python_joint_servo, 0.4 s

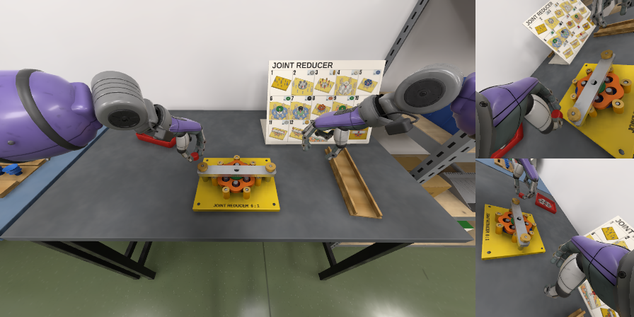R joints 145 68 -118 111 100 -46 -5, 508 -222 122, 1 0 -100, 71 70 1, 45, tips 14 17 124, 24 77 126, 6 77 125, -10 40 66. L joints 121 56 -91 119 68 -60 40, 510 124 105, 0 0 -100, -86 50 0, 15, tips 16 -32 124, 24 -61 125, 7 -63 125, -10 -43 56. Torso joints 385. Base. Head 0 45. Camera 182 0 417, 71 0 -71, 0 -100 0
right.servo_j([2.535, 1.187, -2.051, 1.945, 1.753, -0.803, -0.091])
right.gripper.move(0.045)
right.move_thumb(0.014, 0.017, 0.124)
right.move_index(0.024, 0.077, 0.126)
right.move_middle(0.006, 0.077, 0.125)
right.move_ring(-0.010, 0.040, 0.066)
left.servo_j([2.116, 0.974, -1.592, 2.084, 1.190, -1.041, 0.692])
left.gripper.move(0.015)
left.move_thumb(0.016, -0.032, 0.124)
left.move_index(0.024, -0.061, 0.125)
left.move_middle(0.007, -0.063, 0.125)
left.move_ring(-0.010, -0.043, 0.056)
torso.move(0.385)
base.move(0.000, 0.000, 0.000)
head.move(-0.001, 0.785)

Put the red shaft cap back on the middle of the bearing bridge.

right.servo_j([2.531, 1.186, -2.053, 1.945, 1.750, -0.800, -0.090])
right.move_thumb(0.015, 0.017, 0.124)
left.servo_j([2.101, 0.698, -1.583, 2.094, 1.055, -1.165, 0.980])
left.gripper.move(0.000)
left.move_thumb(0.018, -0.057, 0.114)
left.move_index(0.022, -0.049, 0.121)
left.move_middle(0.006, -0.049, 0.119)
torso.move(0.387)
head.move(0.001, 0.784)
